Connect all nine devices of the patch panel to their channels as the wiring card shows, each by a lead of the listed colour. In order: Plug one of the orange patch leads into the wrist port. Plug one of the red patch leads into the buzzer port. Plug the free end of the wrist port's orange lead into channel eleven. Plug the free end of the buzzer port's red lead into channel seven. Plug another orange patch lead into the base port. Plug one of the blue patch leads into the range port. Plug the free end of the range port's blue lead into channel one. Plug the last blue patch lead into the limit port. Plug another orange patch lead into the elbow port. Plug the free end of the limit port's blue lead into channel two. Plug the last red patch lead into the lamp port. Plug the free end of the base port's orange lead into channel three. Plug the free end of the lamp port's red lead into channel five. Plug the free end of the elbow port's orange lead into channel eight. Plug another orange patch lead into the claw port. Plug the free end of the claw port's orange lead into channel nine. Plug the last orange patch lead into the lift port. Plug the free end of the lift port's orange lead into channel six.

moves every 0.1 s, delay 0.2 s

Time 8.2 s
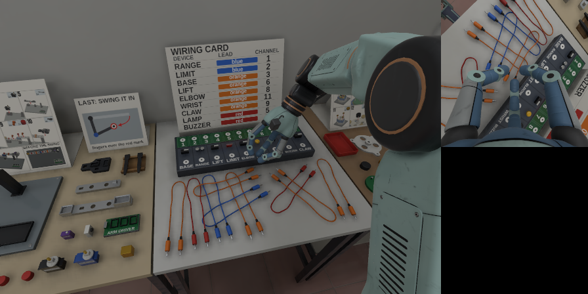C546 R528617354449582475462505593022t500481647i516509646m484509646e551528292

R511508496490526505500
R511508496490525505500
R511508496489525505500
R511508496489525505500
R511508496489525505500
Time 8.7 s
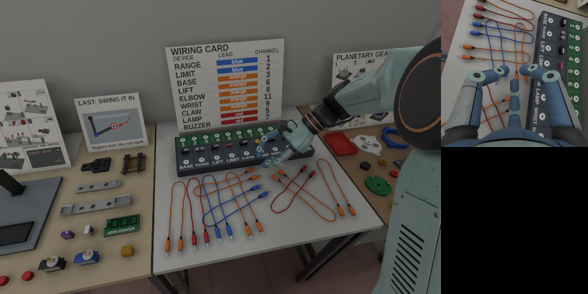C546 R534621353432573490510522597022t500481647i516509646m484509646e557526289

R510507496489524505500
R510507496489524506500
R510508496488525506500
R511508496488524506500
R511508495488524506500
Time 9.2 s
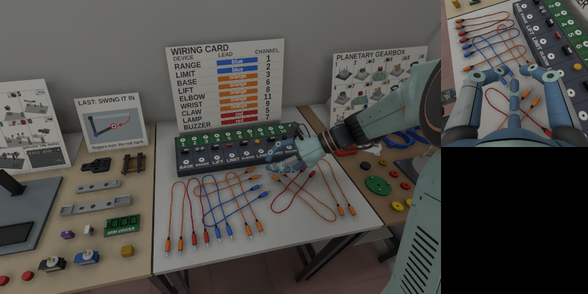C546 R540625351424565510548545575022t500481647i516509646m484509646e560525287

R510508495488525507500
R510508496488525507500
R510508496488523507500
R510507496488523507500
R510508496487524507500
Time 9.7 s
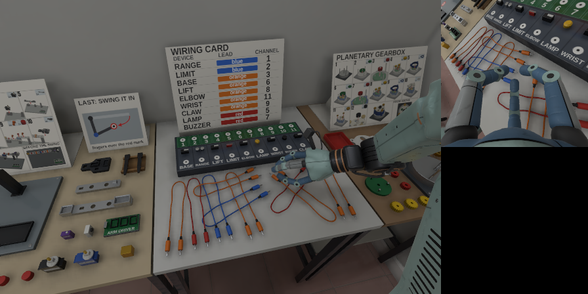C546 R546629349426559531567566534022t500481647i516509646m484509646e563523284

R510508495487524508500
R510508496488524508500
R511508496489524508500
R511508496489523508500
R509510497489522508500
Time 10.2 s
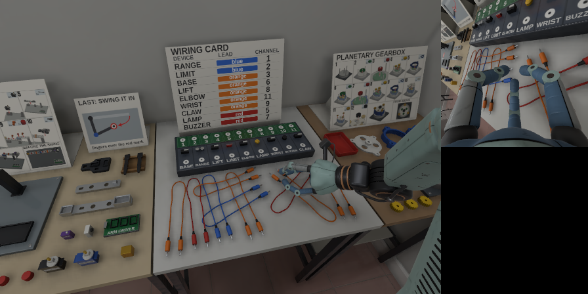C546 R552634347436558550561578486022t500481647i516509646m484509646e564522281

R507512498491519507500
R504515500493513505500
R501515502496507502500
R499510502
R499503501500501500500
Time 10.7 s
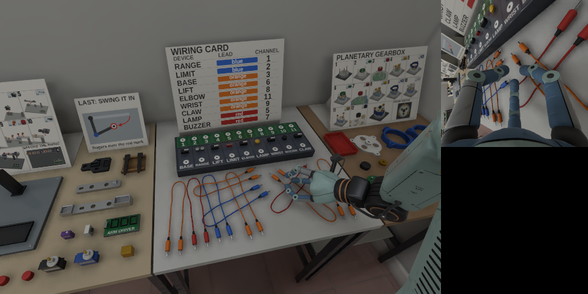C546 R556640346447560560540580455022t500481647i516509646m484509646e564522282

R500500500
hold
hold
R494502507501500501500
R487503514502500502500
R484504516502500502500
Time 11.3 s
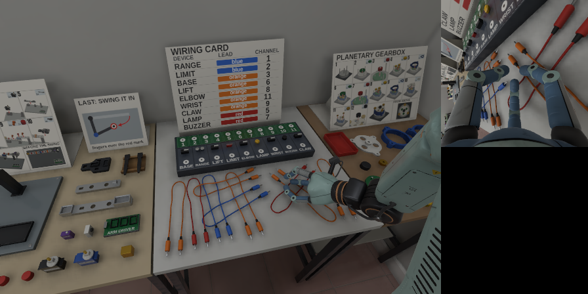C546 R556642347448560561539580454022t500481647i516509646m484509646e565523284

R486505514503501502500
R490508510
R494510506
R498510503
R499507502
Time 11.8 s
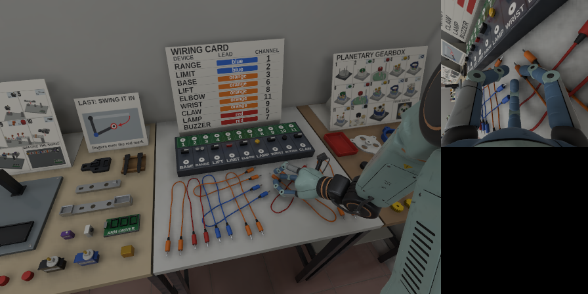C546 R549645354446556563537583457022t500481647i516509646m484509646e564527290

R500505501
hold
Ri501504501m499504501
hold
R499503500i502505502m499505502
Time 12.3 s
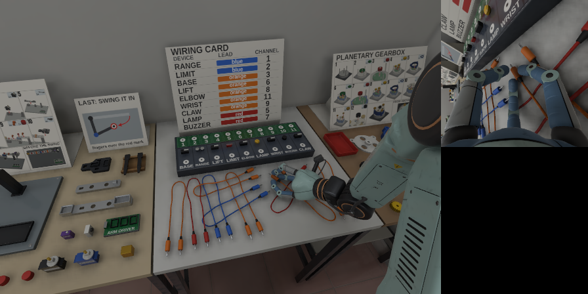C546 R548648355447556563537583458020t500481647i516506646m484506646e564530293

Ri502506502m499506502
Ri490497500m510497500
Ri483493492m518493490
Rm517494490
Ri488498493m514498491
Ri488501494m512501494
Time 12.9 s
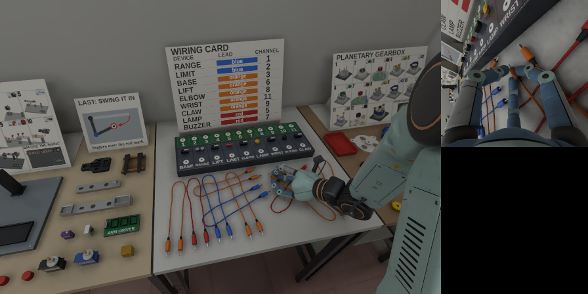C546 R548648355447556563537583457013t500481647i512503646m489503645e564530293

Ri488502495
hold
hold
hold
hold
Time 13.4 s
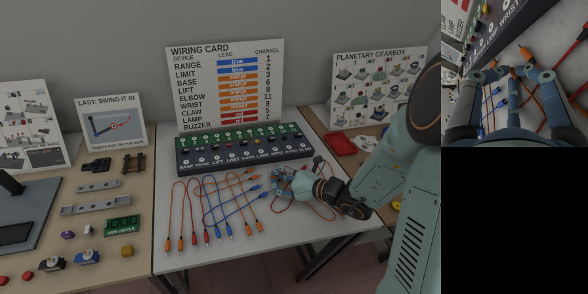C546 R548648355447556563537583457013t500481647i512503645m489503644e564530293

hold
R500494501500499500500
R500488501501498499500
R501484502503495495500
R501483504506491491500
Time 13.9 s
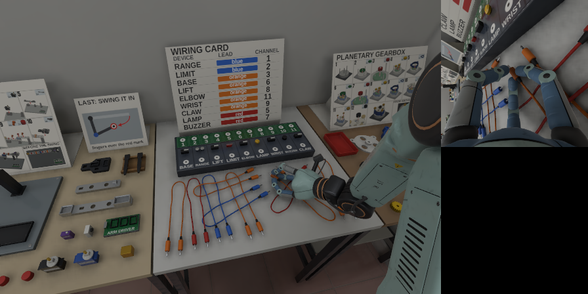C546 R548646355446556563537583458013t500481647i512503645m489503644e564529292

R500485507509487487500
R500487509510484483500
R500489510511483481500
R501490510511482481500
R501491509511482482500
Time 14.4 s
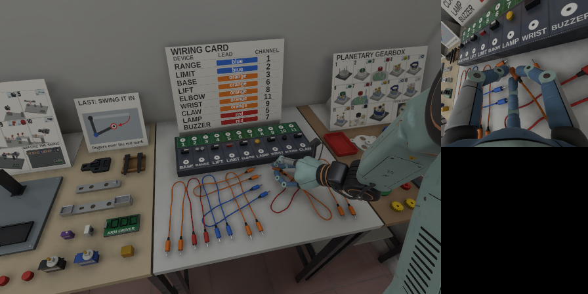C546 R548639358446560559563575481013t500481647i512504645m489503644e561524286

R501491509511483482500
R500491509510483482500
R500492509510483481500
R501492509511482481500
R501492509511482482500
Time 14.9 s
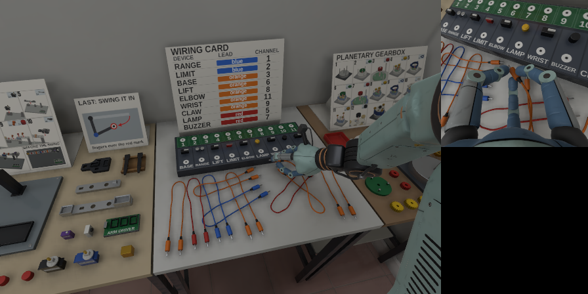C546 R549634364450568554585548519013t500481647i512504645m489503644e558522282

R501492509510482482500
R500493509509482481500
R500493509509482482500
R500494509510482482500
R501494509510482481500
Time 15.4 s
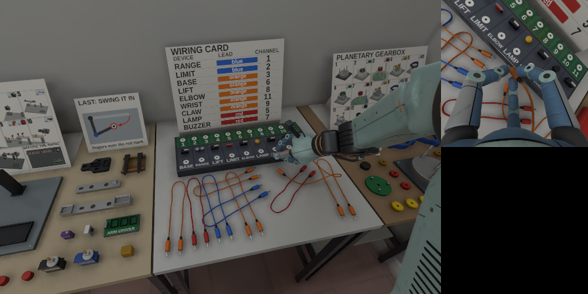C546 R550630368457575551583510556013t500481647i512504645m489503644e556520280

R501494509509482481500
R500495509509482482500
R500496509509481482500
R501495510508481481500
R500495509508481481500
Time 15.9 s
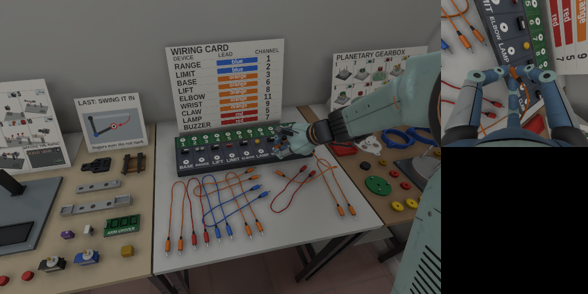C546 R550627374466579551555473579013t500481647i512504645m489503644e554519278

R500496509508481482500
R501497509508482482500
R501498509508482481500
R500499509507482482500
R500504507505485485500
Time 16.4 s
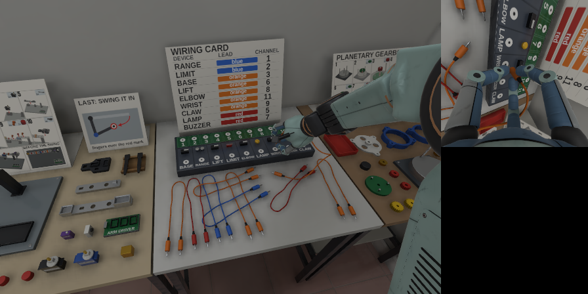C546 R551625379477582552509449585013t500481647i512504645m489503644e552519278

R501510505504489489500
R501513503502494494500
R500514502501498497500
R500509501
hold
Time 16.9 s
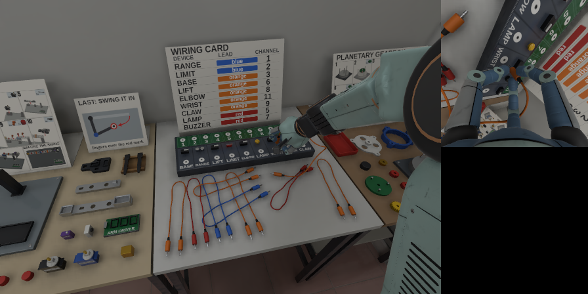C546 R551629382483583554479444580013t500481647i512504645m489503644e552521281

hold
hold
hold
hold
R500500500500499500500
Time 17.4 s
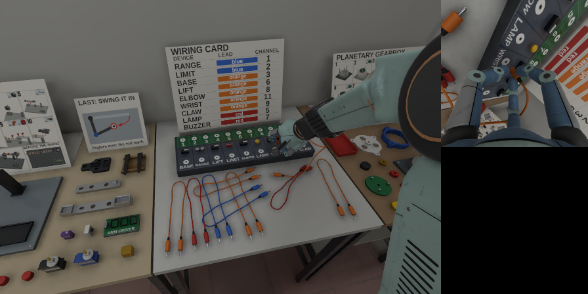C546 R551631382483583554479444580013t500481647i512504645m489503644e552522283

hold
hold
hold
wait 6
R500504500
R500507500
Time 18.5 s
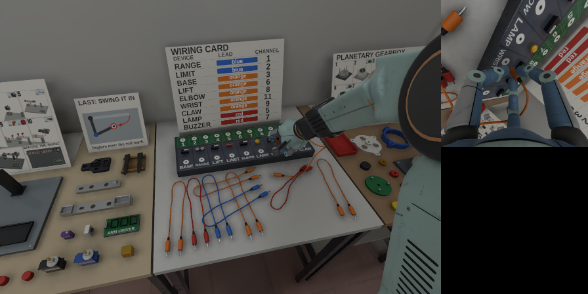C546 R551631382483583554478444580013t500481647i512504645m489503644e552522283

R500506501
R500503501
R500503500
R500503500
R500504500
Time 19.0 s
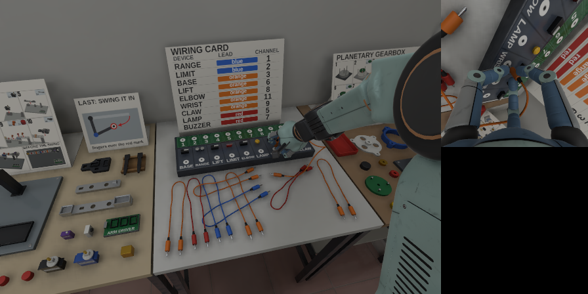C546 R551633382483583554478444580013t500481647i512504645m489503644e552523284

R500504500
hold
hold
hold
hold
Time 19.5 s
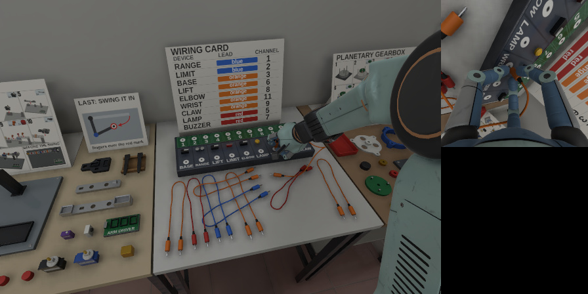C546 R551635382483583554478444580013t500481647i512505645m489503644e552523285

hold
hold
R500503501498500502500
R501505501497500503500
R501506501
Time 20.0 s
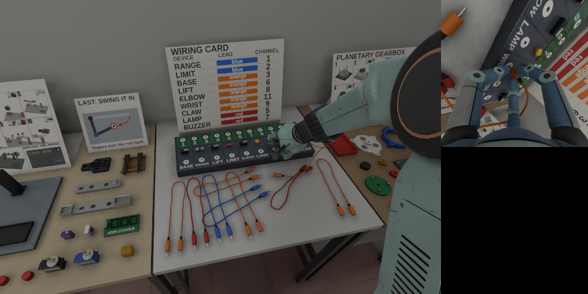C546 R551635382483583553478444580013t500481647i512505645m489503644e552523285

R500506500
R500505500
hold
hold
hold
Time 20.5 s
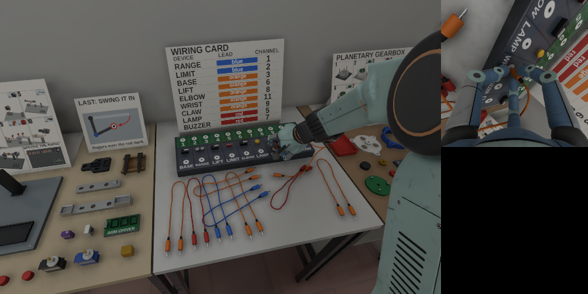C546 R552636382481583552480445581014t500481647i513506645m490504643e553524287

hold
R500502500t500498500i506505501m491508504
R500500500i507506502m489509505
R499496502502500501500t500499500i507506502m488510505
R498492503506500503500t500499500i504502501m494505502
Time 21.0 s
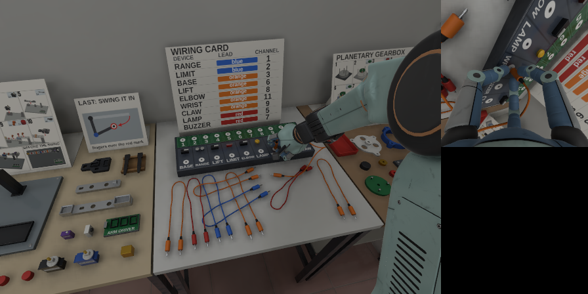C546 R552637382481583552480445581018t500480647i514508646m487506644e553524287

R499492501507500503500i500499500m499500500
R501495500507500502500m502498499
R501498500m503498499
R500499501502500501500m503498499
hold
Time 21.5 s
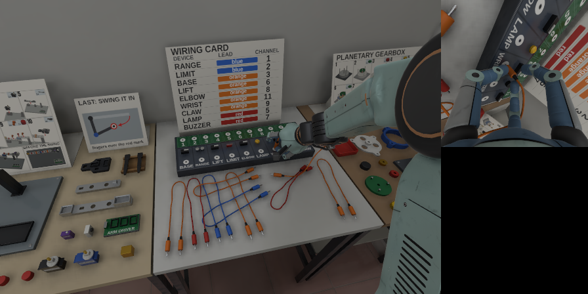C546 R551634383478577560482437575028t500479647i519511647m480512647e553523285

hold
hold
Rt500503500i492496500m509495500
Ri483490491m517490491
Rt500503500i483490491
Ri484491490m516491490
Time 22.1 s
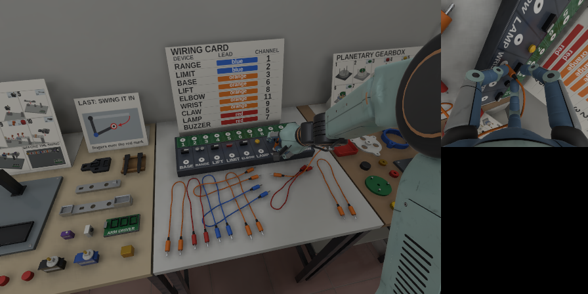C546 R551633383477576560482436575020t500481647i515509647m486508647e553523285

R500500500t500503499i484492488m516492488
Rt500506498i484493488
Rt500508498
Rt500510497i484494489m516494489
Rt500512496
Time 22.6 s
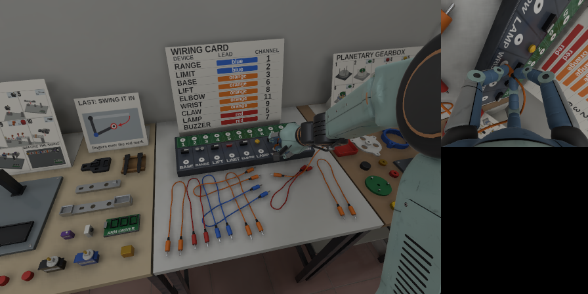C546 R551633383477577560482436575008t500480647i508503642m492503642e553523285

Rt500513495
hold
hold
R499502502
R499505504
R499507504
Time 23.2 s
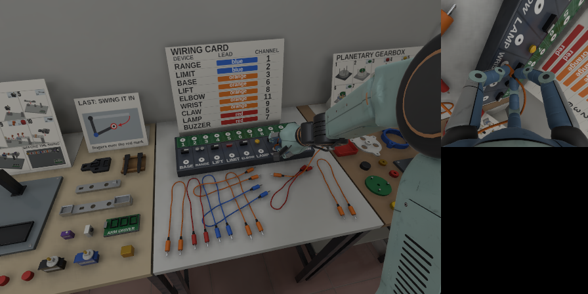C546 R551633383477577560482436575008t500482647i508504643m492504643e553523285

R499510504t500499500
R499511504
R499510504t500496501
hold
R499506503t500501501
